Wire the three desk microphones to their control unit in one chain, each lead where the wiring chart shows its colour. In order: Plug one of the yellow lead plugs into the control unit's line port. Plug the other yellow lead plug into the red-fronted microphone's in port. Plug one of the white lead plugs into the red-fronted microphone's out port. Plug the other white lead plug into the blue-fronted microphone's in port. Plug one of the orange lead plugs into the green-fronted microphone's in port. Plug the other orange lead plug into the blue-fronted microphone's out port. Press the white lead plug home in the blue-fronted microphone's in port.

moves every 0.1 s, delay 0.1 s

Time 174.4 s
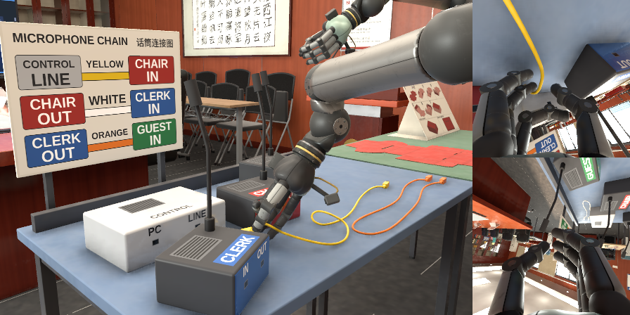C513 R548492570421560490530525408004t500488645i523510647m500510647r477510647e675450606 L508572441442579478477459412021t500508644i523463646m500469647r477520612e568492390

hold
hold
Lt500485490m500511499
Lm500511499
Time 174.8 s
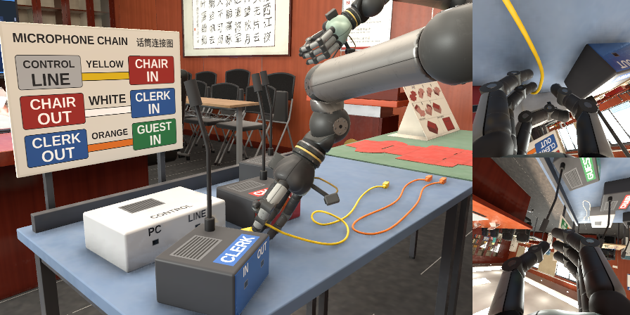C513 R548492570421560490530525408004t500488645i523510647m500510647r477510647e675450606 L508572441442579478477459412021t500507644i523463646m500469647r477520612e568492390

Lt500488492m500511499
Lm500506500
hold
hold
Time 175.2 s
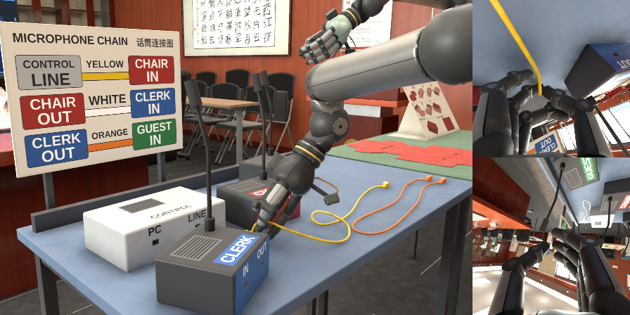C513 R548492570421560490530525408004t500488645i523510647m500510647r477510647e675450606 L508572441442579478477459412000t500494635i523463646m500480647r477520612e568492390

hold
hold
hold
Lt500493493
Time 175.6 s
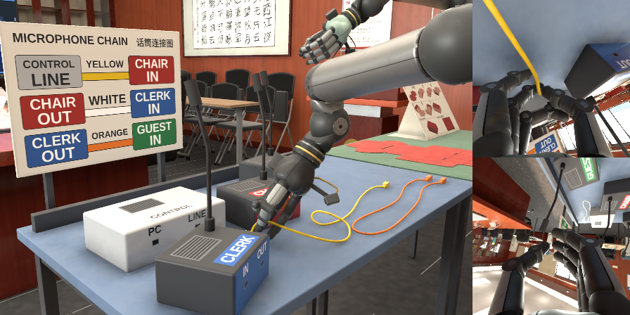C513 R548492570421560490530525408004t500488645i523510647m500510647r477510647e675450606 L508572441442579478477459412000t500494635i523463646m500481647r477520612e568492390

hold
hold
hold
hold
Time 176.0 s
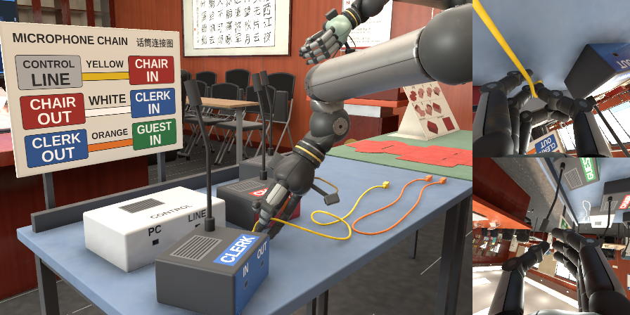C513 R548492570421560490530525408004t500488645i523510647m500510647r477510647e675450606 L508572441442579478477459412000t500488630i523463646m500481647r477520612e568492390

hold
hold
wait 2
L508500500502496499500e497495505
L514500501504491498500e495493509
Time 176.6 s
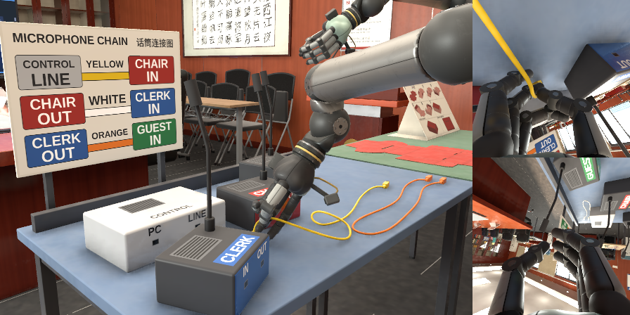C513 R548492570421560490530525408004t500488645i523510647m500510647r477510647e675450606 L508572441442579478477459412000t500488629i523463646m500481647r477520612e568492390

L517500501505489498500e495493510
L518501501505489497500e495492509
L518501501505489497500e495489509
L519501500505489497500e495486508
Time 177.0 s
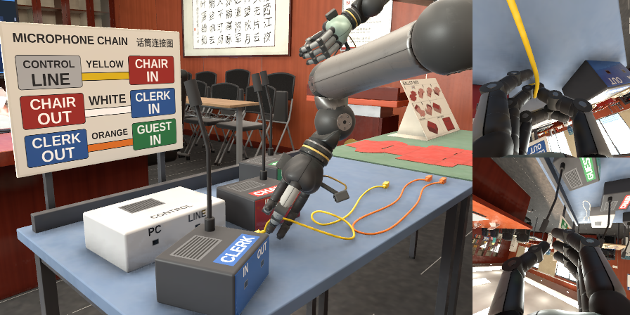C513 R548492570421560490530525408004t500488645i523510647m500510647r477510647e675450606 L515573441448582476489466407000t500488629i523463646m500481647r477520612e567488393

L519501499505488497500e495485506
L519501499505488497500e496487506
L518500499506488497500e498489503
L518500499506488497500e499492501
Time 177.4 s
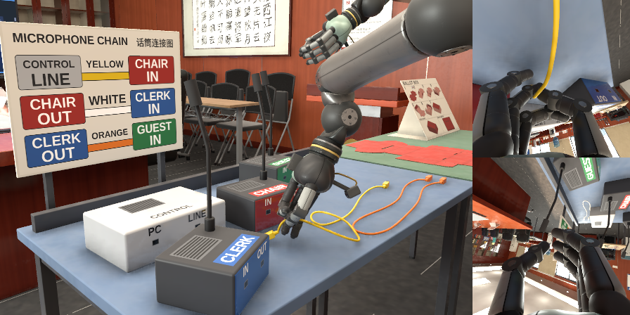C513 R548492570421560490530525408004t500488645i523510647m500510647r477510647e675450606 L523574441456586474505473404000t500487629i523463646m500481647r477520612e565482395

L519500499505488497500e498491502
L518501500505489498500e498490503
L516501499504491498500e499493500
L513501499503493498500e499496499
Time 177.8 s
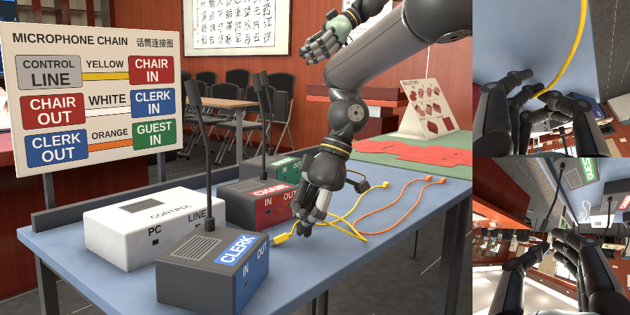C513 R548492570421560490530525408004t500488645i523510647m500510647r477510647e675450606 L530575441464590474521481404000t500487629i523463646m500481647r477520612e565478395

L508501499502495499500
hold
hold
hold
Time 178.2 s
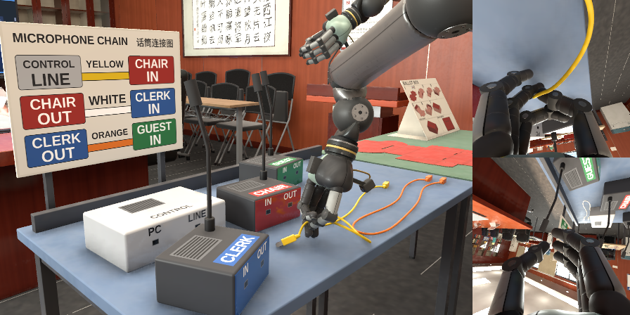C513 R548492570421560490530525408004t500488645i523510647m500510647r477510647e675450606 L534575441467591475528484405000t500487629i523463646m500481647r477520612e565477395

L500500503504500501500e501497496
L499502505509499501500e504492489
L499504505510498502500
L499504505510498502500
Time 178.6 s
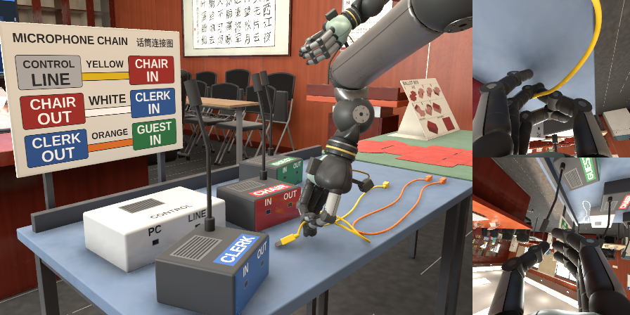C513 R548491570421560490530525408004t500488645i523510647m500510647r477510647e675450606 L533576442467593482529492405000t500487629i523463646m500481647r477520612e566476393

L499505505510498502500
L499505505511498502500
L500505505510498502500
L500503505508499502500
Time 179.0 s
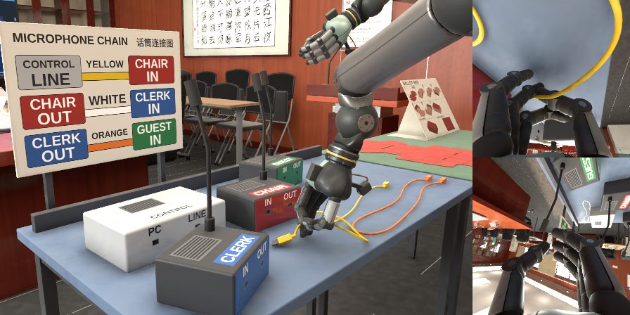C513 R548492570421560490530525408004t500488645i523510647m500510647r477510647e675450606 L532579445465593495532507406000t500487629i523463646m500481647r477520612e569477385

L500501503505499501500
hold
hold
hold
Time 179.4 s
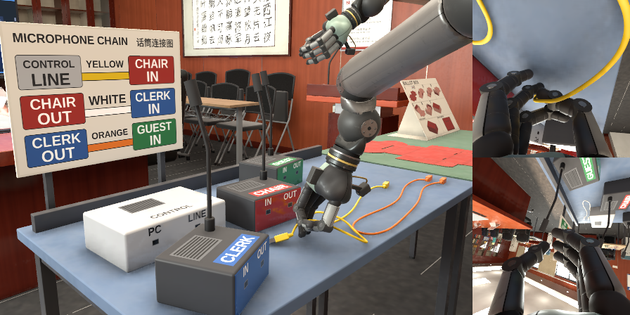C513 R548492570421560490530525408004t500488645i523510647m500510647r477510647e675450606 L532580446464593500533513407000t500487629i523463646m500481647r477520612e571478381

hold
Lt500517513m500489500
L501499500
Lt500516512m500488500
Lt500509506m500488500
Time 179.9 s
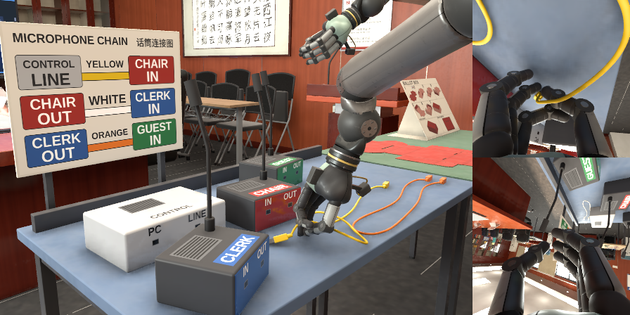C513 R548492570421560490530525408004t500488645i523510647m500510647r477510647e675450606 L532580446464593500533513406006t500497637i523463646m500474647r477520612e571478381

Lm500488500
hold
hold
hold
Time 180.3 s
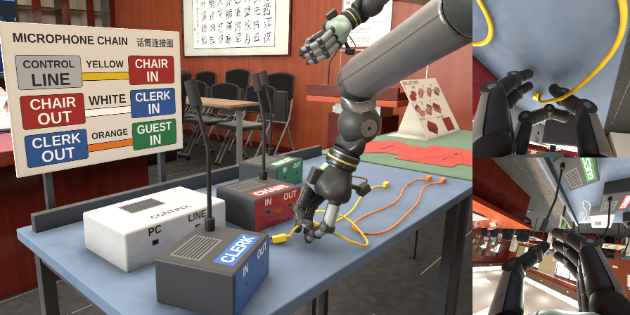C513 R548492570421560490530525408004t500488645i523510647m500510647r477510647e675450606 L532580446464593500533513406026t500505643i523463646m500462647r477520612e571478381

hold
L502499495
L504498490
L504498488
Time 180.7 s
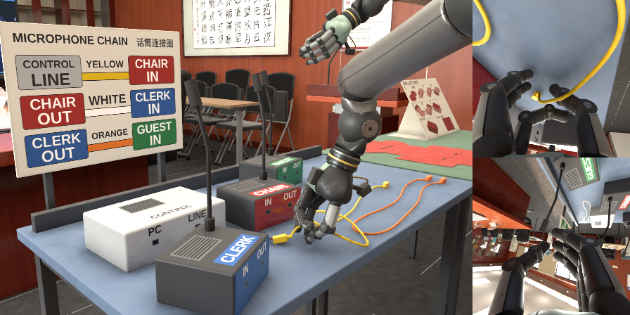C513 R548492570421560490530525408004t500488645i523510647m500510647r477510647e675450606 L532580445464593500533513406029t500506643i523463646m500459647r477520612e571478381

L503498488
L503499489
L502499490
hold
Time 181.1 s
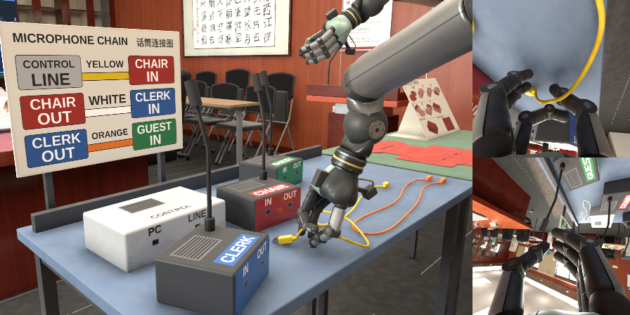C513 R548491570421560490530525408004t500488645i523510647m500510647r477510647e675450606 L533579440464593500533513406029t500506643i523463646m500459647r477520612e574478376

L501499498
hold
hold
Lt500516501
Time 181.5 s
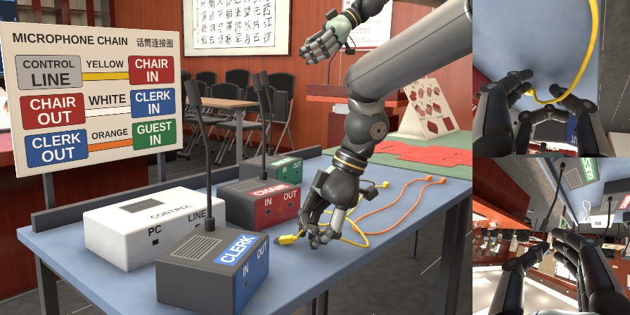C513 R548492570421560490530525408004t500488645i523510647m500510647r477510647e675450606 L533579439464593500533513406029t500506643i523463646m500459647r477520612e575478374

Lt500520503
Lt500523504
Lt500524503
Lt500523501
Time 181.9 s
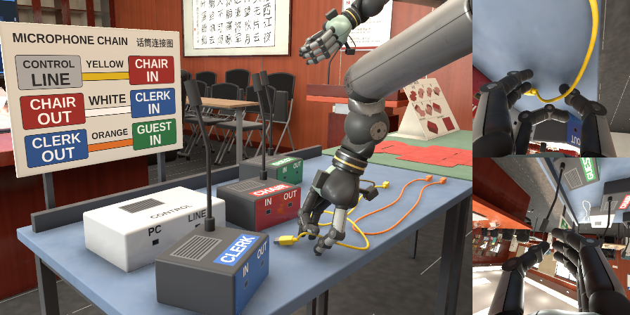C513 R548492570421560490530525408004t500488645i523510647m500510647r477510647e675450606 L533579439464593500533513406048t500525646i523463646m500459647r477520612e575478374

Lt500521499
Lt500517497
Lt500511498
hold
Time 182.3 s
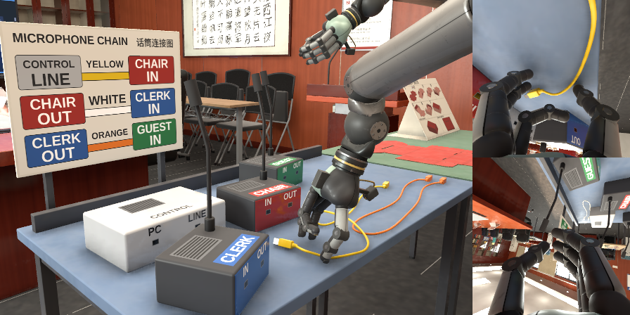C513 R548492570421560490530525408004t500488645i523510647m500510647r477510647e675450606 L533579439464593500533513406071t500548646i523463646m500459647r477520612e575478374

hold
hold
L499491501500503501500
L497484501501507501500
L496483500501510501500
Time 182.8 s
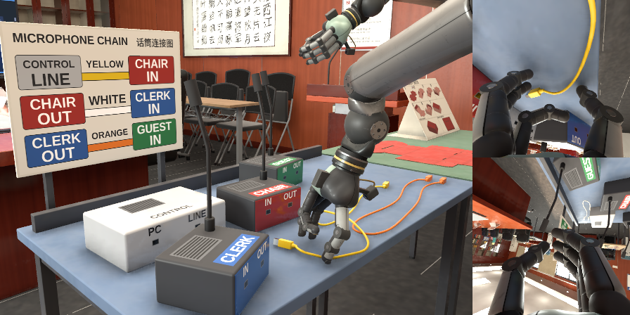C513 R548492570421560490530525408004t500488645i523510647m500510647r477510647e675450606 L533578439463593500531513406075t500552645i523463646m500459647r477520612e575478374

L495487500501513502500
L493493500501515502500
L492498500501517502500
L491500499501517502500
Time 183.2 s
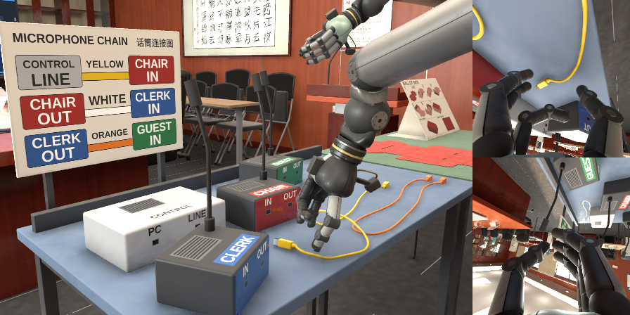C513 R549491570421560490530525408004t500488645i523510647m500510647r477510647e675450606 L530573439462592509513515402075t500552645i523463646m500459647r477520612e580477368

L492501498501517502500
L493501499501517502500
L493502499501518502500
L492501500502517502500
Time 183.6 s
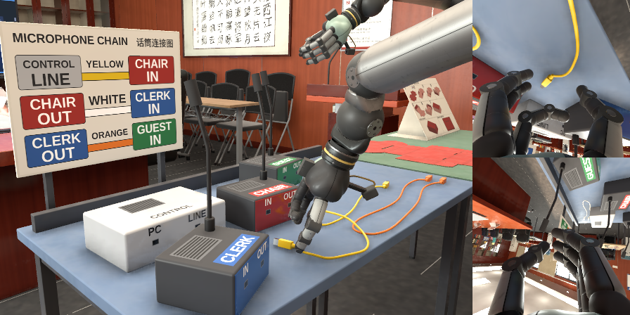C513 R548492570421560490530525408004t500488645i523510647m500510647r477510647e675450606 L526574439463591520487516402075t500552645i523463646m500459647r477520612e584478363

L491501499502517503500
L492500499501518503500
L493499499501517502500
L493499500501515501500
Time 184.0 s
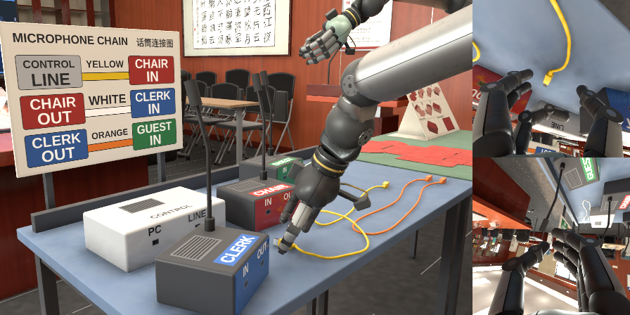C513 R548492570421560490530525408004t500488645i523510647m500510647r477510647e675450606 L522575439467589531461517410075t500552645i523463646m500459647r477520612e586478361

L493500500501514502500
L495500500501511502500
L498500500501508501500
hold
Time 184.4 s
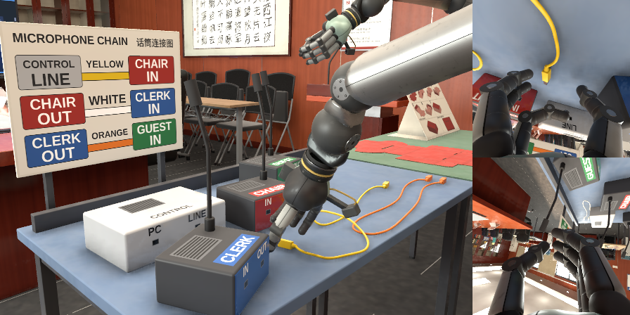C513 R548492570421560490530525408004t500488645i523510647m500510647r477510647e675450606 L519575439472588538443517420075t500552645i523463646m500459647r477520612e586479361

hold
L501498500
hold
hold
hold
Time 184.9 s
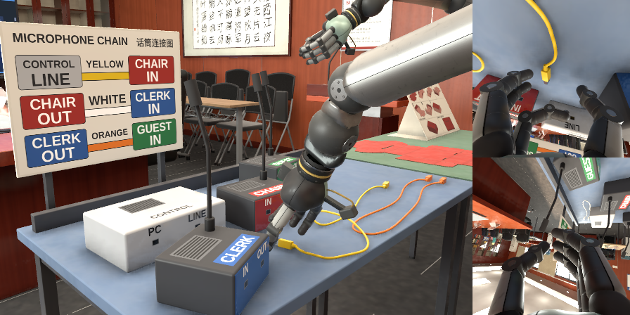C513 R548492570421560490530525408004t500488645i523510647m500510647r477510647e675450606 L519575439473588540440517422075t500552645i523463646m500459647r477520612e586479361

Lt500479500i500484500m500503500
Lt500478502i500486501
Lt500476500i500483499
Lt500478498i500483497
Lt500478497i500483497
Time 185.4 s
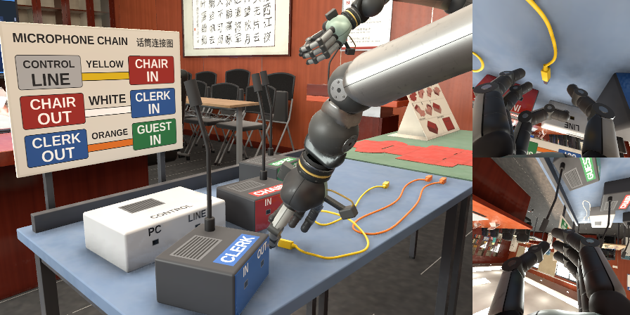C513 R548492570421560490530525408004t500488645i523510647m500510647r477510647e675450606 L519575439473588540440517422054t500533646i523449647m500461647r477520612e586479361

Lt500480497i500485497
Lt500482496i500489497
Li500491498
Li500493499
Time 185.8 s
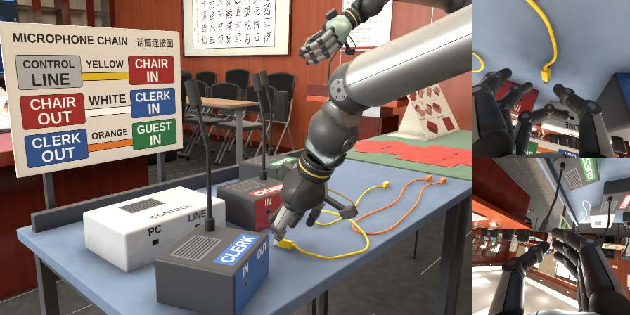C513 R548492570421560490530525408004t500488645i523510647m500510647r477510647e675450606 L519575439473588540440517422031t500510643i523430643m500462647r477520612e586479361

Li500494499
Li500494499
Li500494499
Li500502503
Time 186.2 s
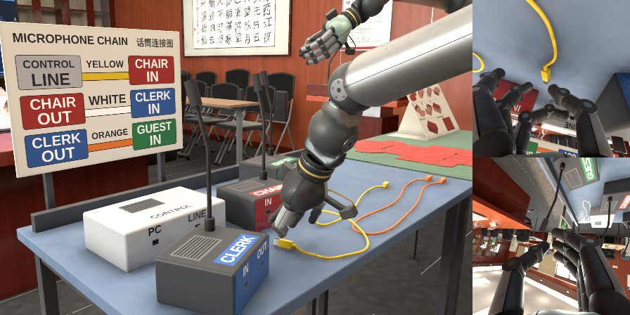C513 R548492570421560490530525408004t500488645i523510647m500510647r477510647e675450606 L519575439473588540440517422024t500504641i523421642m500462647r477520612e586479361

Li500494498
Li500492496
Li500490495
Li500492496
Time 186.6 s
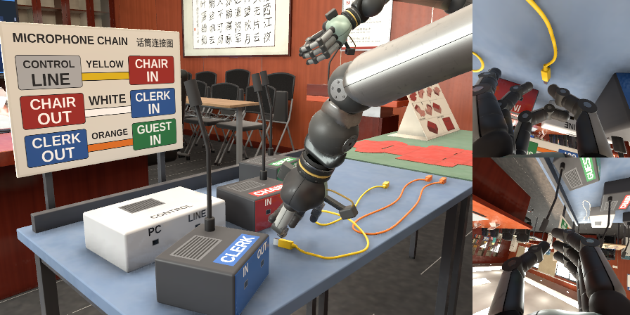C513 R548492570421560490530525408004t500488645i523510647m500510647r477510647e675450606 L519575439473588540440517422024t500503641i523415640m500462647r477520612e586479361

Li500494496
Li500495497
hold
hold
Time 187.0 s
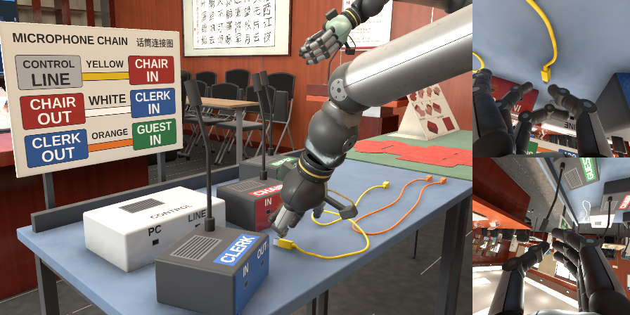C513 R548492570421560490530525408004t500488645i523510647m500510647r477510647e675450606 L519575439473588540440517422024t500503641i523404635m500462647r477520612e586479361

hold
L503507500
L504515500501501500500
L504518500
L502514500501500500500
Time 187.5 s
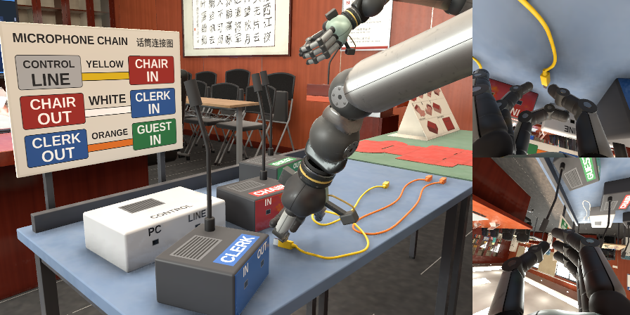C513 R548492570421560490530525408004t500488645i523510647m500510647r477510647e675450606 L520578439474588540440518422024t500503641i523403634m500462647r477520612e585480362

L501508500
hold
Lt500500501
Lt500501502
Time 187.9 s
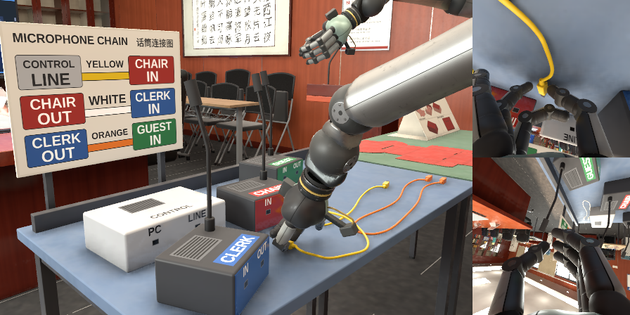C513 R548491570421560490530525408004t500488645i523510647m500510647r477510647e675450606 L520582439474587541440519422023t500502641i523403634m500462647r477520612e585481362

Lt500502503
Lt500504504
Lt500506504m500509500
Lt500507504m500509502
Lt500507503m500509502
Lt500508502m500509501
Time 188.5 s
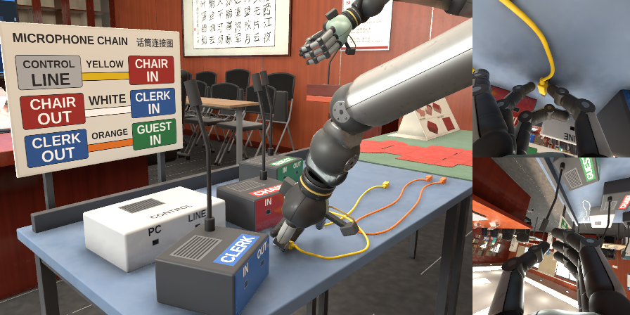C513 R549491570421560490530525408004t500488645i523510647m500510647r477510647e675450606 L520582439474587541440519422017t500502642i523403634m500467647r477520612e585481362

Lt500509502m500511500
Lt500509501m500512499
Lm500512499
Lt500506502m500513498
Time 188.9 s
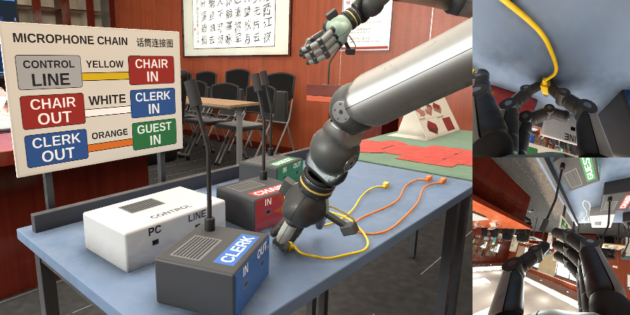C513 R549492570421560490530525408004t500488645i523510647m500510647r477510647e675450606 L520582440474587541440519423010t500505642i523403634m500478649r477520612e585481363

Lt500503503m500514496
Lt500500503m500514496
hold
hold
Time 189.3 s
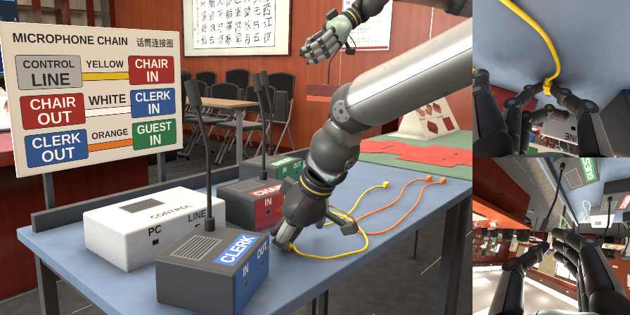C513 R549491570421560490530525408004t500488645i523510647m500510647r477510647e675450606 L520582440474587542440519423007t500506642i523403634m500481649r477520612e585481363

Lm500515495
hold
L501502499
L501497499e497495502
L501492498e498494501
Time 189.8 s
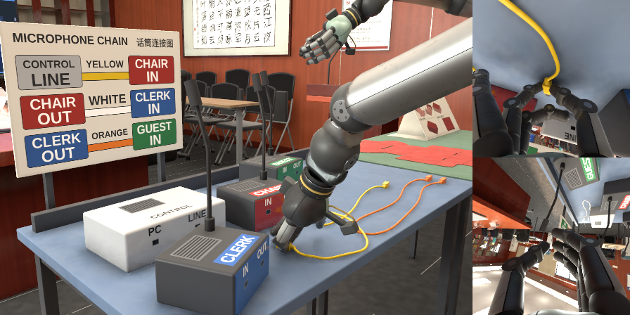C513 R549491570421560490530525408004t500488645i523510647m500510647r477510647e675450606 L520581440474587541440519422007t500506643i523403634m500481649r477520612e585481362

L501487499t500499500m500514495e502496498
L502485499m500510496
L502490499t500496500
L501495501m500509497
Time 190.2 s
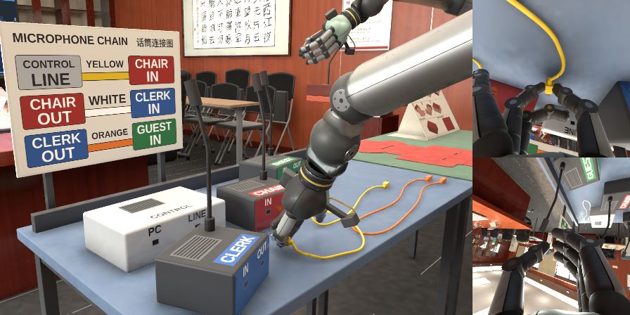C513 R548491570421560490530525408004t500488645i523510647m500510647r477510647e675450606 L520577439474587541440519422009t500510645i523403634m500484649r477520612e586479361

Lt500497500
Lt500497500m499508497
Li500505503
Lt500498501i500514509
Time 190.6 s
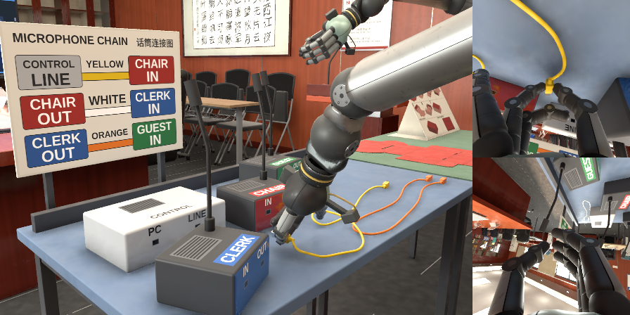C513 R548492570421560490530525408004t500488645i523510647m500510647r477510647e675450606 L520576439474587541440519422010t500511647i523403634m500484648r477520612e586479361

Lt500498501
Lt500498501i500517509
Li500517508m500505498
Lt500498500i500517507
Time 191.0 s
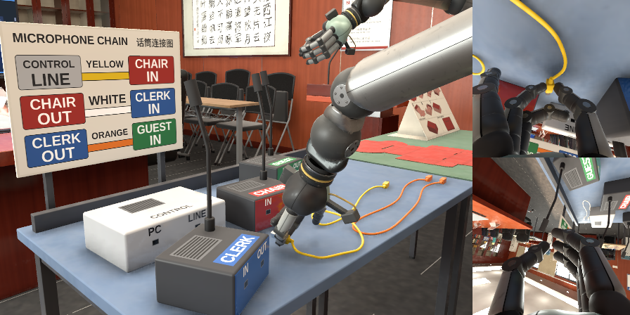C513 R548491570421560490530525408004t500488645i523510647m500510647r477510647e675450606 L520576439474587541440519422010t500513649i523418643m500485648r477520612e586479361

Lt500498501i500518506
Li500517504
Li500513502m500506498
Lt500498500i500510501m500507498
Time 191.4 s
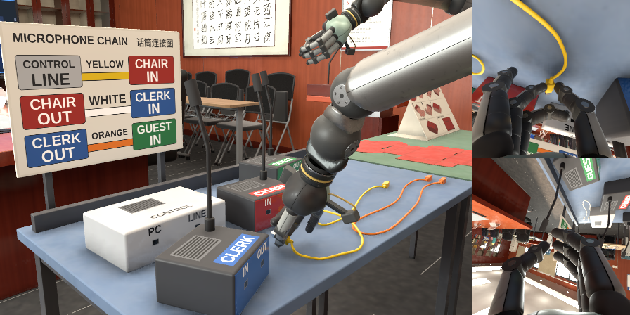C513 R548492570421560490530525408004t500488645i523510647m500510647r477510647e675450606 L520576439474587541440519422010t500514651i523440651m500486648r477520612e586479361

hold
hold
L501502500
L501506500
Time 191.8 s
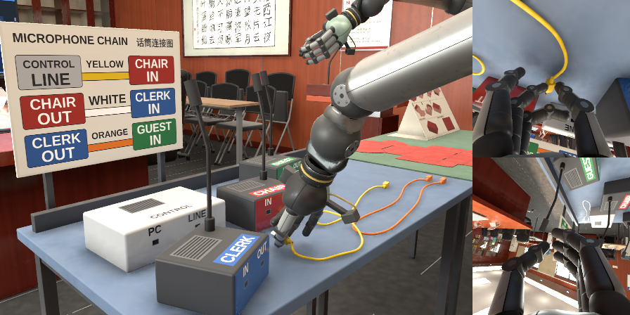C513 R548492570421560490530525408004t500488645i523510647m500510647r477510647e675450606 L520576439474587541440519422010t500515651i523449652m500487647r477520612e586479361

L501507500
L501505501
L501502501
Li500506499
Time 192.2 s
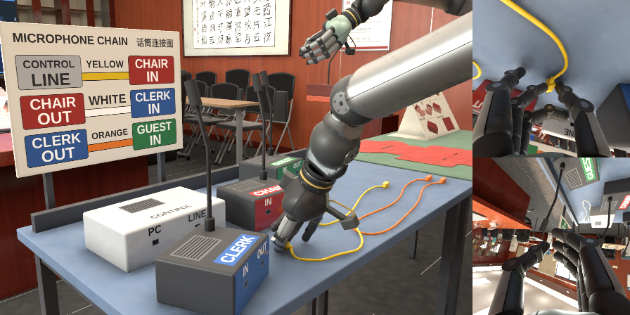C513 R548492570421560490530525408004t500488645i523510647m500510647r477510647e675450606 L520579439474587541440519422010t500515651i523449652m500487647r477520612e585479362

Lt500498500
Lt500499500i500506499
Lt500496497i500493497m500490500
Lt500498495i500482497
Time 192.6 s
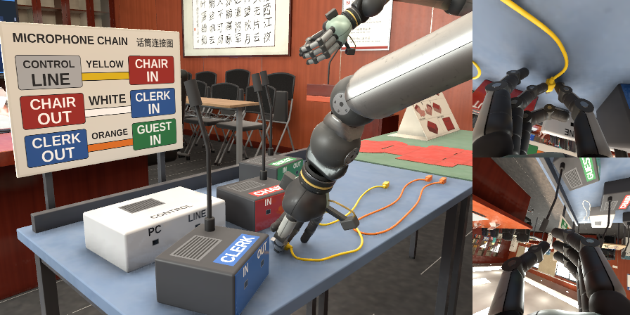C513 R548491570421560490530525408004t500488645i523510647m500510647r477510647e675450606 L520579439474587541440518422010t500515651i523456651m500487647r477520612e585479362

Lt500502495i500482497m500491499
Lt500496494i500487498m500490500
Lt500490493i500490498m500489500
Lt500490495i500493499m500488500
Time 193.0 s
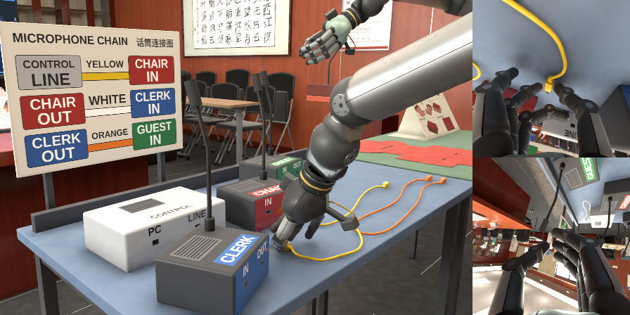C513 R548492570421560490530525408004t500488645i523510647m500510647r477510647e675450606 L520580439474587541440519422019t500513646i523438648m500476647r477520612e585480362

Li500494499m500490499
Li500494499
L501499500i500494499
Li500495499m500498500
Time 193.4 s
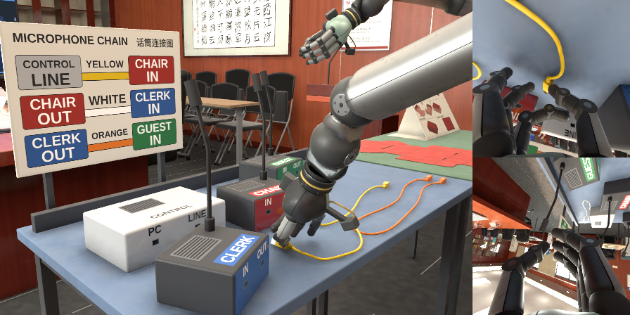C513 R548492570421560490530525408004t500488645i523510647m500510647r477510647e675450606 L520580439474587541440519422022t500504641i523430647m500464646r477520612e585480362

Li500497499
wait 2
L499499499498504499500i500499500
L498499498497507498500
L497500499497508499500
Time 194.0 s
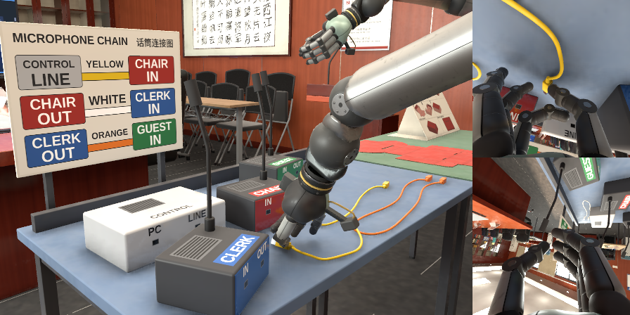C513 R548491570421560490530525408004t500488645i523510647m500510647r477510647e675450606 L520580439475588541438518423023t500503641i523424646m500462646r477520612e584479363

L498501499497507499500
L499503500498504499500
L501505500499502500500
L501504499
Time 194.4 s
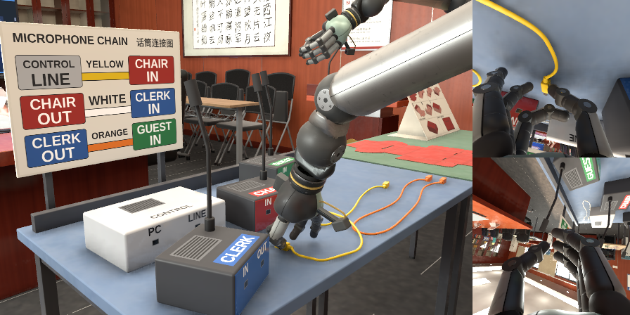C513 R548492570421560490530525408004t500488645i523510647m500510647r477510647e675450606 L518581439481590539432517429023t500503641i523424646m500462646r477520612e582479366

L501501500
hold
Lt500500501
hold
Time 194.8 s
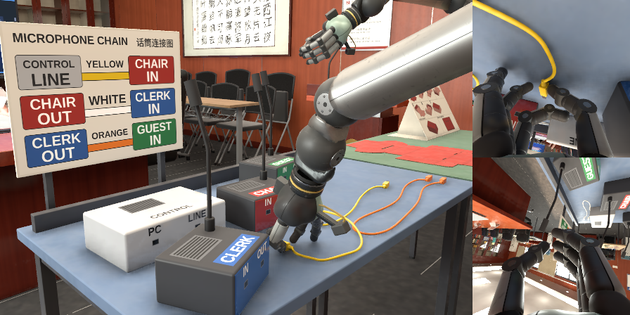C513 R548491570421560490530525408004t500488645i523510647m500510647r477510647e675450606 L518582438481590539431516429023t500503641i523424646m500462646r477520612e582480366

Lt500501502
Lt500503503
Lt500504504m500510500
Lt500506504m500510501
